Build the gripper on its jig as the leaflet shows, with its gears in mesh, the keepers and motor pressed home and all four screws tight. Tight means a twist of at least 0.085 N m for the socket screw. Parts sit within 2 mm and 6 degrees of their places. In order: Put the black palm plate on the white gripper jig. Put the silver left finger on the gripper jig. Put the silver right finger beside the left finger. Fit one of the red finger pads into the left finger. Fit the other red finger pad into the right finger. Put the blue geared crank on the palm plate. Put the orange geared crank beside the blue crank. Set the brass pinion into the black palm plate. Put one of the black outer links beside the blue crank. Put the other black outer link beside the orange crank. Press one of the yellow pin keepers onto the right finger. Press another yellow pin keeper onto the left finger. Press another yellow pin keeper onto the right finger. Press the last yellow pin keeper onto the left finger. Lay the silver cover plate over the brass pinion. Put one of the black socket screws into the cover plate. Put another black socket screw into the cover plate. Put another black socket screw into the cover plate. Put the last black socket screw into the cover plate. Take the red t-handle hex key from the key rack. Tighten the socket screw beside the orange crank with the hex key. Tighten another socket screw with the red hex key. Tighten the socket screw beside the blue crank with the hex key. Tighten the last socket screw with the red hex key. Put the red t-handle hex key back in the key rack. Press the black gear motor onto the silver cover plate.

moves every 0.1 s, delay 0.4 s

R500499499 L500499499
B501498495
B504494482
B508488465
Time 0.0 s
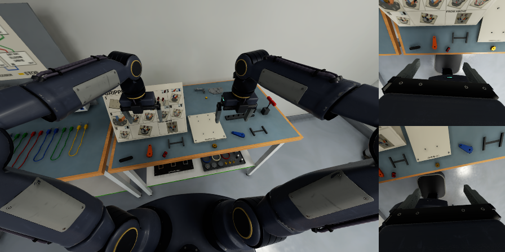C551 R536603342500600500600500506110e567534270 L448604343500600500600500506110e418534272

L502500500 B511483450
B512480441
B513479437
B513479437
B512480442
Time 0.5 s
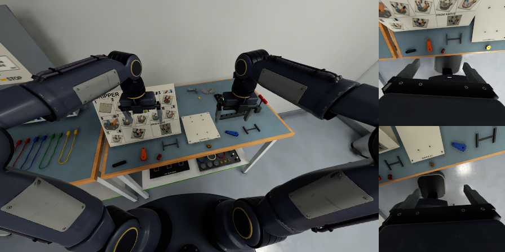C551 R536603342500600500600500506110e567534271 L448604344500600500600500506110e419534272

B509484455
B506490471
B503496487
R497499498 B504497487
B508494474
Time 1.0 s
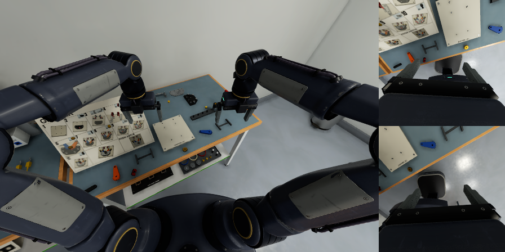C551 R536603342500600500600500506110e566534270 L448604343500600500600500506110e418534271

B513490458
B517486445
B519485438
B520484436
B518485440
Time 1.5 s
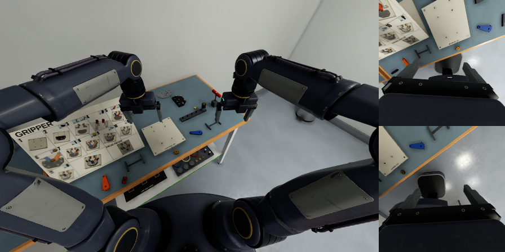C551 R536603342500600500600500506110e567534271 L448604344500600500600500506110e419534272

B515488449
B511491463
B506495481
B504498488
B507498482
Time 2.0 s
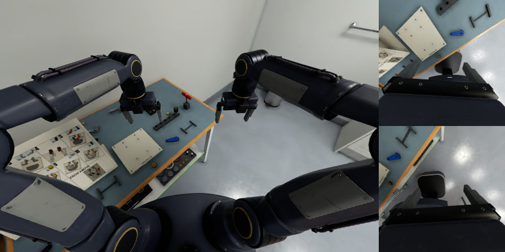C551 R536603341500600500600500506110e566534270 L448604343500600500600500506110e418534271

B513496466
B518493451
B522491440
B523490437
B524490435
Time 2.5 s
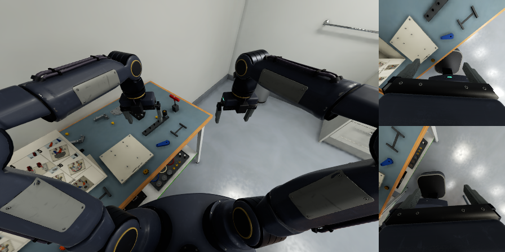C551 R536603342500600500600500506110e567534271 L448603344500600500600500506110e419534273

B520492444
B516494456
B510496471
B505498486
B505500488
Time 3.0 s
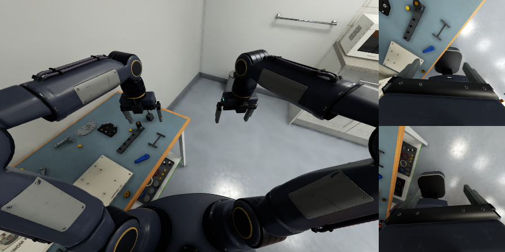C551 R536603342500600500600500506110e566534270 L448604343500600500600500506110e418534271

B511501474
B517501457
B523501445
B526500437
B527500435
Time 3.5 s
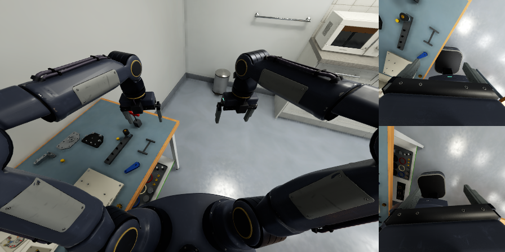C550 R536603342500600500600500506110e567534271 L448603344500600500600500506110e418534273

B524500439
B521501448
B515501464
B508500479
hold
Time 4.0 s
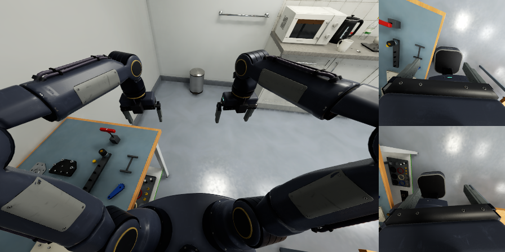C551 R536603342500600500600500506110e567534270 L448604343500600500600500506110e418534272

hold
hold
hold
hold
hold
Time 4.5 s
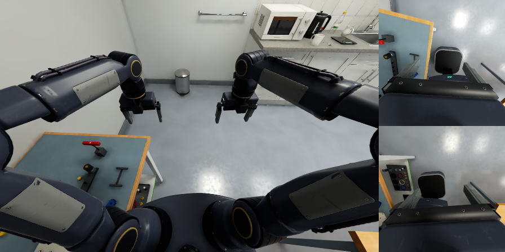C551 R536603341500600500600500506110e567534270 L448603343500600500600500506110e418534272

L498500498500500500486
L491503495500497500500
L481507491500493500500
L467512486500489500500
L456515482500486500500
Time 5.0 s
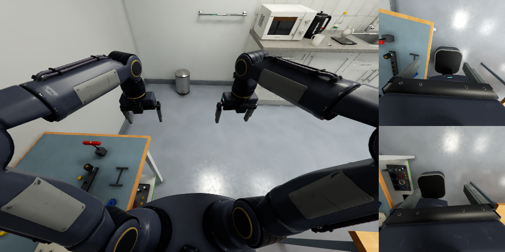C551 R536603342500600500600500506110e567534270 L448604343500600500600500506110e418534272

L448518479500483500500
L446520477500482500500
L445521477500482500500
L446520477500482500500
L447519477500482501500
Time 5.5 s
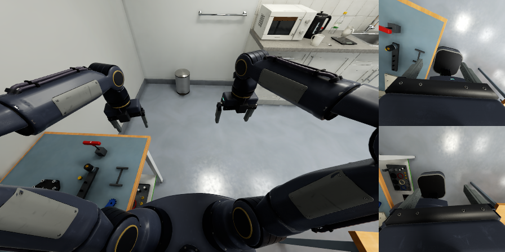C551 R536603342500600500600500506110e567534270 L429611337500600500596500528096e413533262

L446519477500482501500
L446520478500482501500
L445521477500482500500
L445520477500482500500
L445520477500481501500
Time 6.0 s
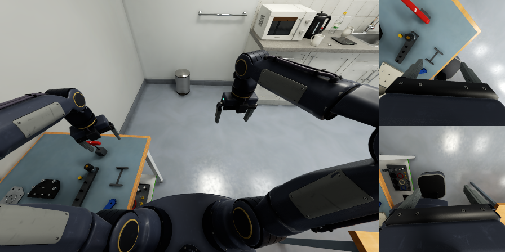C551 R536603342500600500600500506110e567534271 L399622325500600500581500558096e410534254

L447520478500482501500
L447520478500482501500
L445520477500482501500
L445520477501482501500
L446520478501482500500
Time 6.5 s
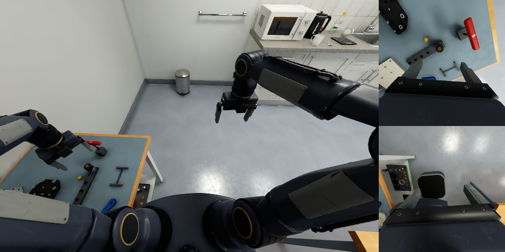C551 R536603342500600500600500506110e567534271 L369634314501600500557500582096e408535260

L447520478500482500500
L451521479500484501500
L457523482500486501500
L468524487500489501500
L479524492500492501500
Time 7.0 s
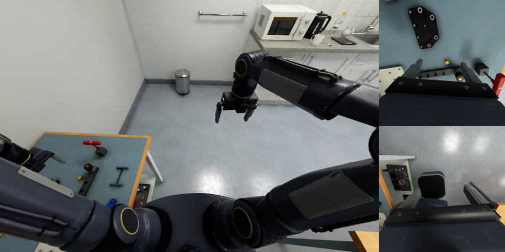C551 R536603342500600500600500506110e567534270 L339645303501600500525500597096e397543275

L490520495
L496514498
L500506500
hold
hold
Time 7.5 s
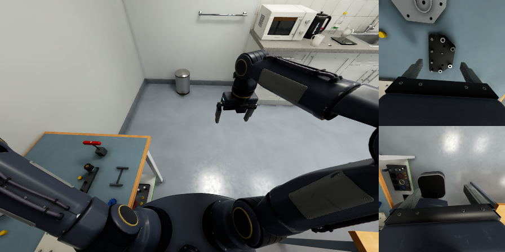C551 R536603342500600500600500506110e567534270 L323658296500600500507500600096e386555282

L501499499500499500500
hold
hold
hold
hold
L502498499
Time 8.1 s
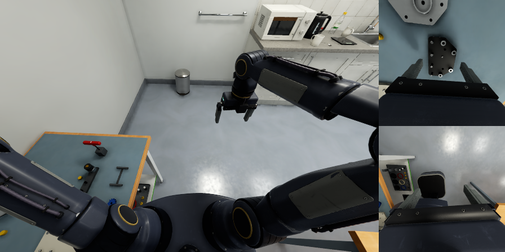C551 R536603342500600500600500506110e567534270 L322660296500600500507500600096e385556283

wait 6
L501509499
L500519499
L500520499
L500515500
L501508499
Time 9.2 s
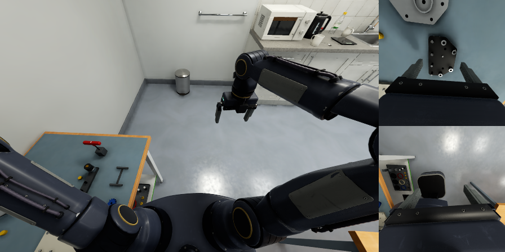C551 R536603342500600500600500506110e567534270 L322660296500600500507500600096e384557283

L501502499
hold
L501498500501500500460
L501499500501500500460
L501499499500500500460
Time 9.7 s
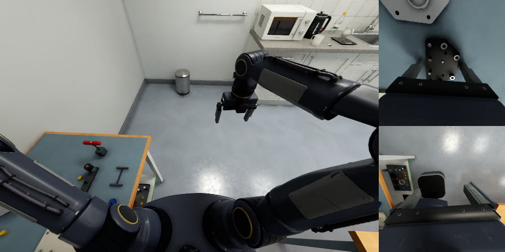C551 R536603342500600500600500506110e567534270 L322669296500600500507500600096e382560285

hold
L501499499500501500460
L501499499500500500460
L501499499500500500490
L500499500500500500490
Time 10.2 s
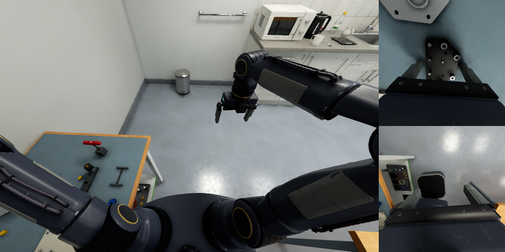C551 R536603342500600500600500506110e567534270 L322669296500600500507500600087e382560285

L500499499500500500490
L501499499
L501499499
hold
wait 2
L503489498500501500500
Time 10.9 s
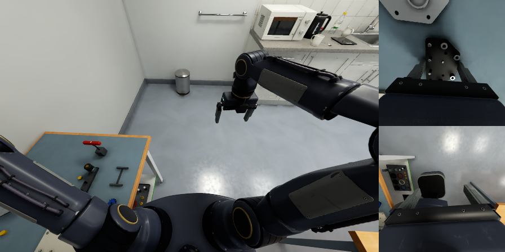C551 R536603342500600500600500506110e567534270 L322669296500600500507500600080e382560285

L506479494500504500500
L516474484500511501500
L528476472500518500500
L538483463500524500500
L543492458500528500500
L545496457500530499500
L545496457500530499500
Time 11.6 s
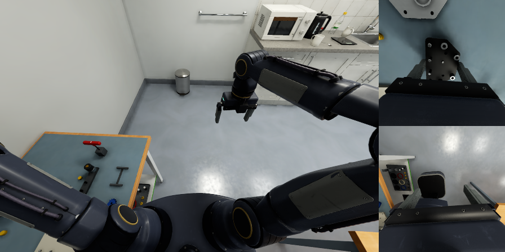C551 R536603342500600500600500506110e567534270 L329660290500600500522500597080e388551277

L545497457500529500500
L545497456499529500500
L545497456499530500500
L544497457500530499500
L545497456500530499500
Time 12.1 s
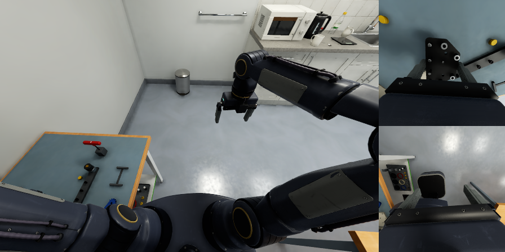C551 R536603342500600500600500506110e567534271 L352658267500600501570500571080e401538259

L543497458499528500500
L539498462499526500500
L534499467500523499500
L526504473500518499500
L519510480499513500500
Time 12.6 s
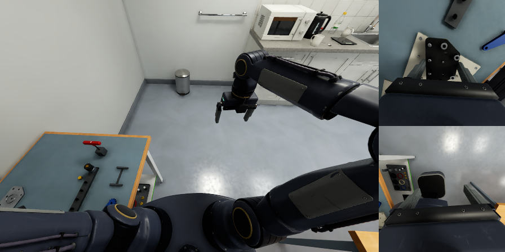C551 R536603342500600500600500506110e567534271 L375657243500600500597500523080e417532246

L511513489499507500500
L504512494
L500507497500501500500
hold
hold
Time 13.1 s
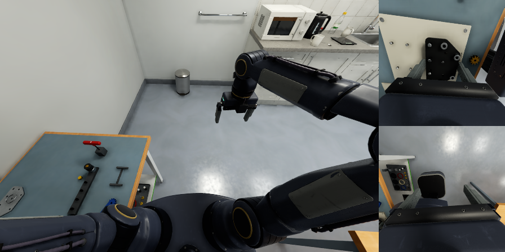C551 R536603342500600500600500506110e567534271 L388660231500600500600500494080e419531244

hold
hold
hold
L499500499
hold
hold
